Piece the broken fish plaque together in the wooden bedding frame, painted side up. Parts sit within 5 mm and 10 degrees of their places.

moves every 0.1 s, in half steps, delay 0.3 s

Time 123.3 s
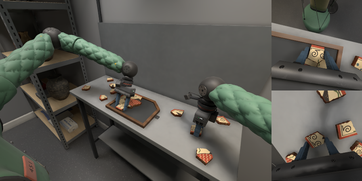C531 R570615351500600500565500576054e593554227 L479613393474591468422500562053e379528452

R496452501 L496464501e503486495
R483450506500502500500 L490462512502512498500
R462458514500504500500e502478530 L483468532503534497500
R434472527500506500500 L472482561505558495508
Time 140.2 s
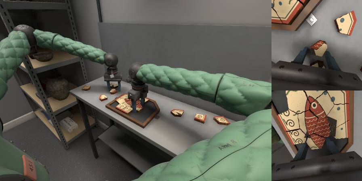C531 R504614392500600500566500575059e584545295 L464616445500600500400500509060e343523450

R500500498500500500510 L502498498500500500460
R500500498500500500506e499500504 L502498498500500500460
L500496498502500500460
L499496496502500500460
L499494496500500500490
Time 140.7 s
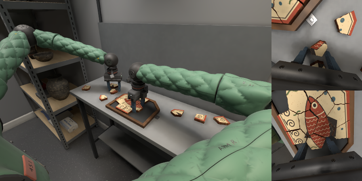C531 R504614392500600500566500575069e584545295 L464616445500600500400500509058e343523450

R502490498 L502486498500500500490
R502482498 L502476498500500500490
R501470496 L501460496
R505462495502502500500 L505446493500504500500
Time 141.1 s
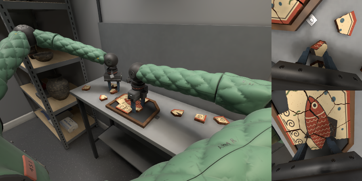C531 R504614392500600500566500575065e584544295 L464615445500600500400500509046e343523450

R527464490502512500500 L520452479500522500500e526482498
R554476484500524500518 L539466461500542500500e552486503
R587488475500538500500 L562480439500566500500e575492508
R608494470500548500500 L579490421500584500500e596498510
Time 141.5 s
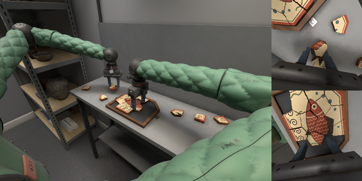C531 R505608391500600500567499574065e584542294 L465607444500600500401500512046e341521449

R616496469500552502500 L584498416500592500500
R618496468500554500500e518512424 L584498416500594500500
R616496467500554500500e514506425 L584498416500594500500
R616496467500552500500 L584498414500594498500
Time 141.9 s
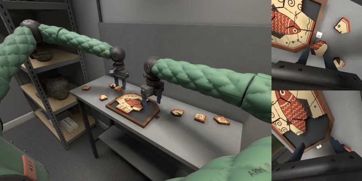C531 R525606386500600500586500551083e589541280 L479604430500600500421500561046e355517449

R619498466500554498500 L585502412498596498500e616522495
R618498468500554498500 L583506419500594500500e613524492
R620496470500556500500 L579510421500590500500e608530491
R618498470500554500500 L569514430500580498500e596534489
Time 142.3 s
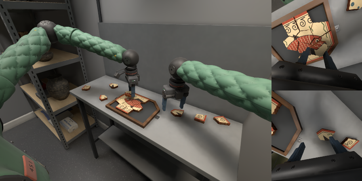C531 R551606379499600500599501513083e592543261 L497604412500600500480500598046e377519449

R614500469500552498500 L551510450500558498500e572528490
R614504469500554498500 L532506466500540498500e550524493
R604510471500550498500 L513500483500520498500e528516496
R595512475500544498500 L503500493
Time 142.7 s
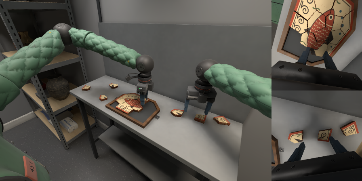C531 R577606372499600500596501472083e593545248 L514607396500600500542500591046e399522446

R570510483500532498500
R545506488500522498500
R523502493
R505498497
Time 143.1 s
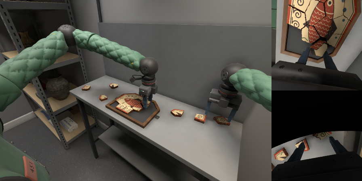C531 R600609366499600500580500440083e593548240 L517608393500600500553499585046e405524445

R500496498500500500500
hold
hold
hold
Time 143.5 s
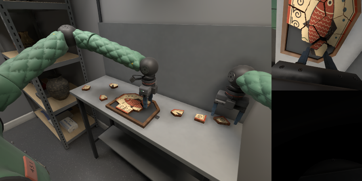C531 R604610365500600500576500435083e593549238 L517608393500600500553500585046e405524445

hold
R496496501 L496496501500502500500
R495496503 L494496501
R493494504
L496498501
hold
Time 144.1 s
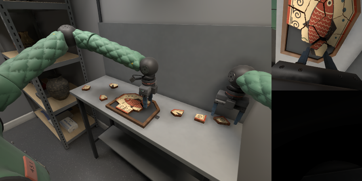C531 R604610365500600500576500435083e593549239 L517608393500600500553500585046e405524445

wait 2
R498500498
R498506498 L500498498
R498510498e501502514 L500502498
R498514500 L498506498
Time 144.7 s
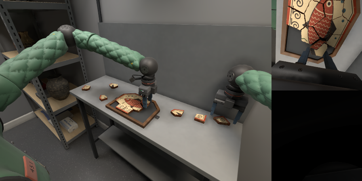C531 R604610365500600500576500435083e593549239 L517608393500600500554500584046e405524446

R496514501 L498506500
R496516501 L498506500
R498510498 L496504501
R498504498 L492504502
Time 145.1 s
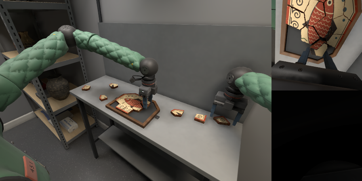C531 R604612365500600500576500435083e594549239 L517609393500600500554500584046e405525446

L494504501
L496506501
L498508500
L496508501
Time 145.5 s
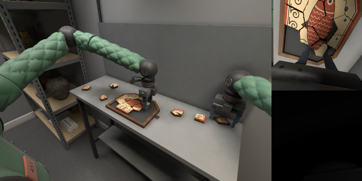C531 R604616365500600500576500435083e594550239 L517611393500600500553500584046e405526446

L496504501
L496500501
hold
L498498498
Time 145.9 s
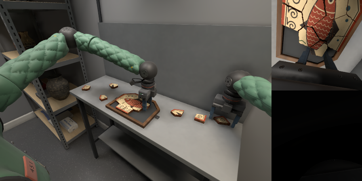C531 R604616365500600500576500435083e594550239 L516613394500600500554500584046e405527446

L498498498
hold
R498496500500500500460 L498498498500500500510
R498496500500500500460 L498498498500500500506
R498496498500500500460
R498496498502500500460
R498494498502500498490 L496496501
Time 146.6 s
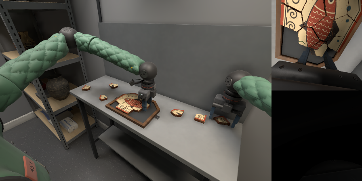C531 R604616365500600500576500435083e594550239 L516614394500600500554500584046e405527446

R498486500500500498490 L496490501
R496476501500500500490 L498482500
R496458499 L496470499
R491446498500494500500 L492462502500498500500
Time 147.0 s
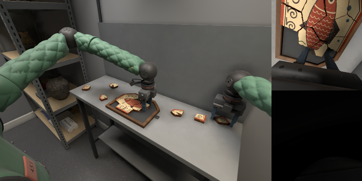C531 R604616365500600500576500435070e594550239 L516614394500600500554500584052e405528446

R469450501500476500500e499484515 L472464510500494500500e478488503
R441466503498454500500e500488516 L447476520500492500513e455492510
R411480505500426500500e500496518 L419488530500486500500e428498518
R389492506500404500500e502502520 L396494539500482500500e402502521
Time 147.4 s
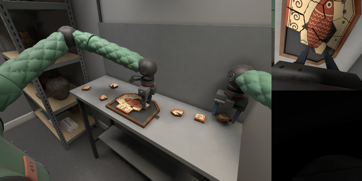C531 R604610365500600501576500435070e593548238 L516610394500600500553500585052e403525446

R376496505500392500500e502504526 L385496544500480500500e388510522
R376498503500392500500e503504532 L385498544500480500500e385514517
R376506503500392500500e502506538 L385498544500480500500e382514512
R378512504498394500500e502506547 L385498544500482500500e380518506
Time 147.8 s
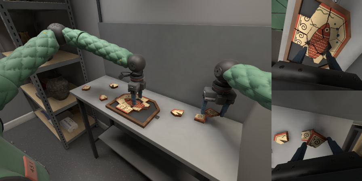C531 R586604366500600500599500483070e593546240 L500606400500600500544499590065e386522449

R386518504498400500500e501508551 L385504546498482502500e380526502
R395520505500408500500e501510551 L383508546498480502500e378530494
R420516501500432502500e501510541 L392512542500480502500e387530490
R449510499500456502500 L405514535500484500500e401530487
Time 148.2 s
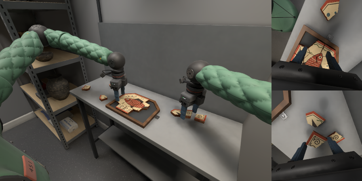C531 R560605367501600500581499559070e593546245 L475606410501600500531499595065e358524452

R475504499500478500500 L430510526500488500500e428526489
R490502500500492500500 L452508517500492502500
L477502507
R502498498 L492500502
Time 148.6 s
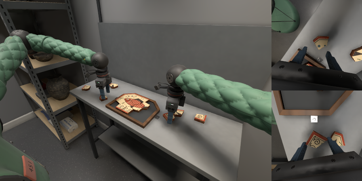C531 R543609368500600500542500591070e593547252 L455608419501600500519500598065e332530450

R502496498500500500500
R500496498
hold
hold
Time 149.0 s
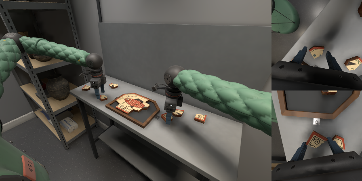C531 R541610368500600500536500593070e593547253 L446610422500600500514500599065e324533448

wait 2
R501498496 L502496498
L503496495
R501498496 L501498496
hold
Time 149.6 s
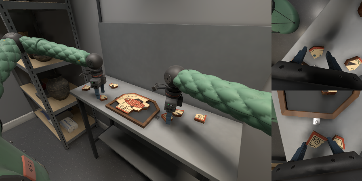C531 R541610368500600500536500593070e593547253 L446610422500600500514500599065e324533448

hold
hold
R500500500 L500500498
R498504500 L500504498
R498510498 L500508498
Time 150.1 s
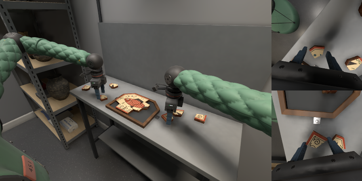C531 R542610368500600500536500593070e593547253 L446610422500600500514500599065e325533448

R498514498 L498512498
R500514498 L498514498
R500512498 L500512498
R500508498 L500508498
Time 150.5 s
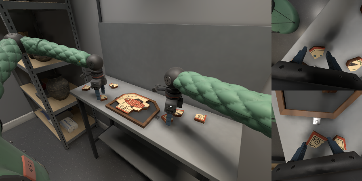C531 R541612368500600500536500593070e594548253 L446612422500600500514500599065e325533449

R500506498 L500504498
L498502498
R498500498
hold
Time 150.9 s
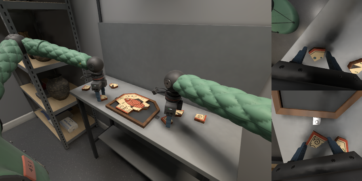C531 R541615368500600500536500593070e594549253 L446614422500600500514500599065e325535449

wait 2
R500498500500500500510 L500498498500498500460
R500498500500500500506 L500498498500498500460
L500496498500500500460
hold
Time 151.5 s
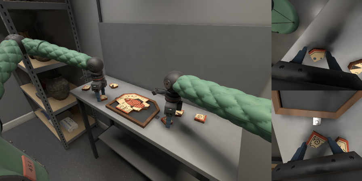C531 R541616368500600500536500593070e594550254 L446615422500600500514500599065e325535449

L500496500502500500490
L500498498502500500490
R500494498 L500492498500500500490
R500486498 L500482498
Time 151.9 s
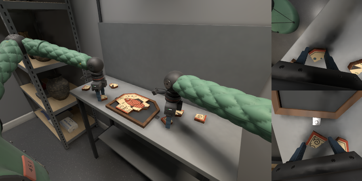C531 R541616368500600500536500593076e594550254 L446615422500600500514500599051e325535449

R500472498 L500468498
R500458498500498500500 L500454498500502500500e501480496
R510456500500486500500 L511450495500514500500
R530464506500468500500e500492498 L531456491500534500500
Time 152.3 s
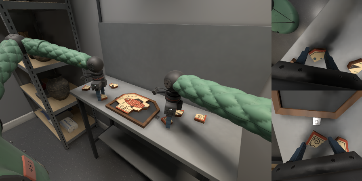C531 R542615368500600500536500593076e594549254 L446613422500600500514500599051e325535449

R554480511500446500490e501500496 L552474487500556500500
R573494517500426500500e502508498 L572490482500576500500
R582502519500416500500e502518502 L584496480500590500500
R582506519502416500500e502518502 L589498478500596500500
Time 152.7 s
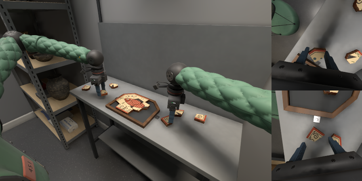C531 R543607368500600500528500596076e593547252 L448605421500600500521500598051e328530448

R571506515502424500500 L591496476500600498500
R549504510502444498500 L591496476500602498500e607514513
R528500508500464498500 L593496478500606498500e608514509
R511498504500484498500 L591496478500604498500e607514503
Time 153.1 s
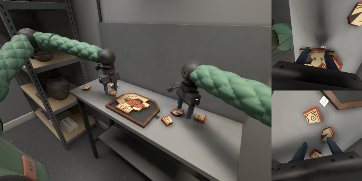C531 R562607373499600500466500594066e594549251 L467603417499600500579501562051e347528452

R502498502500494500500 L591498478500604500500e607520501
L591498478500604500500e606522497
L593500478500604498500e605524493
L591502478500602498500e599532493
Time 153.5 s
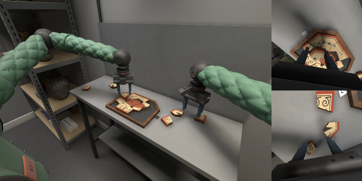C531 R569608375500600500440500580066e594550251 L485603413500600500600500499051e369529453

L587508479500600498500e598534489
L582512480500594498500e593534486
L570512483502580498500e581530484
L550510487502558498500
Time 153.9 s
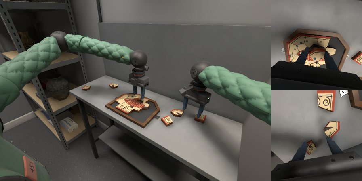C531 R570608375500600500440500580066e594550251 L508604407499600500563500423051e390533452

L529504492500536498500
L510500498500516500500
L500498500500506500500
hold
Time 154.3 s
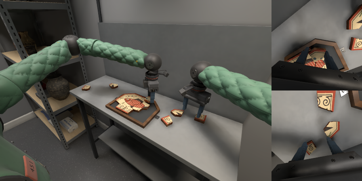C531 R570608375500600500440500580066e594550251 L523607404500600500509500400051e406538449

hold
hold
hold
hold
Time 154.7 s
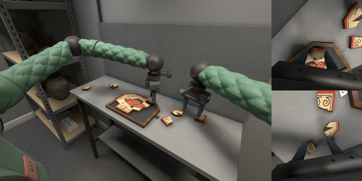C531 R570608375500600500440500580066e594550251 L525607403500600500501500400051e407539449

R494496501 L496496501
hold
hold
L496498499
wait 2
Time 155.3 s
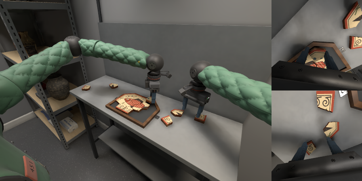C531 R569608375500600500440500580066e594550251 L525607404500600500501500400051e407539449

L498498500
L496500501500498500500
L496502501
L498504500
L498506498
L496506499
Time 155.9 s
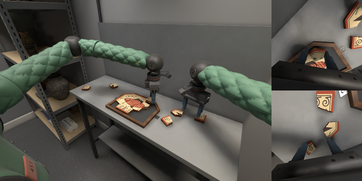C531 R569608375500600500440500580066e594550251 L525608404500600500502500400051e407539449

L496504499
L496504499
L495504497
L498502498
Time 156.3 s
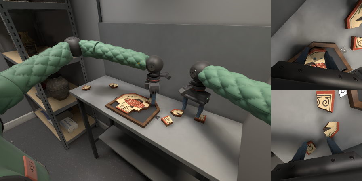C531 R569608375500600500440500580066e594550251 L525609404499600500502500400051e407540449

L498500498
L496500499
L494502499500502500500
L494502499500504500500
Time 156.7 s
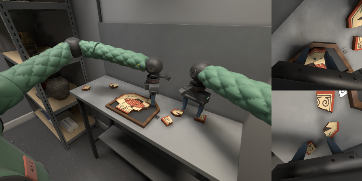C531 R569608375500600500440500580066e594550251 L524611403500600500502500400051e407541449

L495502497
L498502498
L498502500500498500500
L498502500500496498500
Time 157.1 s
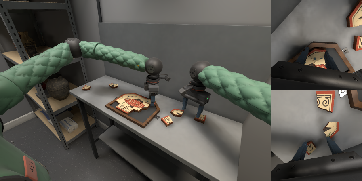C531 R569608375500600500440500580066e594550251 L524612403500600500501500400051e407541449

L498500500
L496500501500500500500
hold
hold
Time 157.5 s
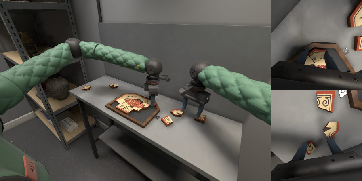C531 R569608375500600500440500580066e594550251 L524613403500600500502500400051e407542449

L498500500500500500510
L498500500500500500506
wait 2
L498498500
R498494498 L498492500
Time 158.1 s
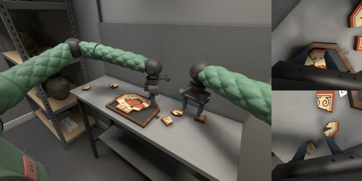C531 R569608375500600500440500580066e594550251 L524613403500600500502500400058e407542449

R498492498 L496482501
R498488498 L496468499500498500500
R494486501 L492464502500488500500
R487490507 L484470512500468500500e492486500
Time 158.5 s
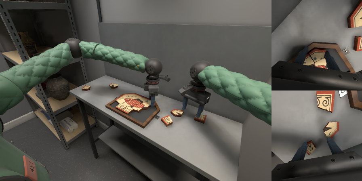C531 R569608375500600500440500580066e594550251 L524613404500600500502500400057e407542449

R475500518 L473480524500444500521e480484502
R458508532 L463490535500418500500e465490508
R449512538 L454494543500400498500e457492509
R452512535 L451496546500390498500e451492511
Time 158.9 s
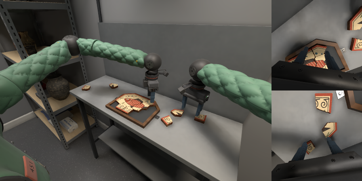C531 R568607376500600500440500580066e594549252 L522606405500600500519500402057e405538449

R468508523 L448496544500390500500e457490507
R484502510 L450496544500390500500e455494508
L450498544500386500500e454494506
R496496501 L450496544500388500500e454490504
